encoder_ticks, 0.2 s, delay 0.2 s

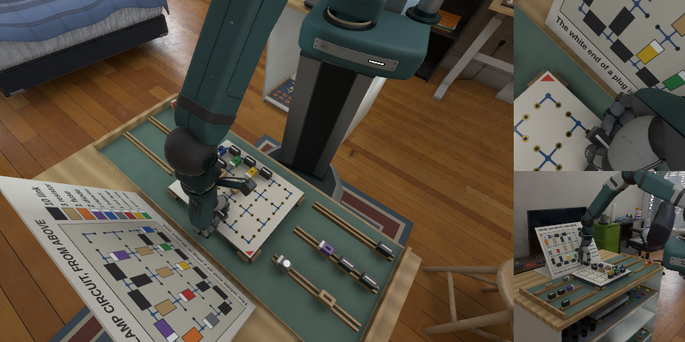R joints 11 58 82 40 3, 584 -80 81, -59 14 -80, 77 -18 -61, 11, tips 17 47 121, 23 72 100, 5 74 105. Torso joints 716. Base. Camera 785 68 599, -53 -20 -83, -43 90 5
2168,2713,2979,2503,2079,11,17,47,121,23,72,100,5,74,105,716,0,0,2048

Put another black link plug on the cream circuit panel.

2167,2725,2974,2495,2079,0,18,54,118,23,71,100,5,73,105,716,0,0,2048
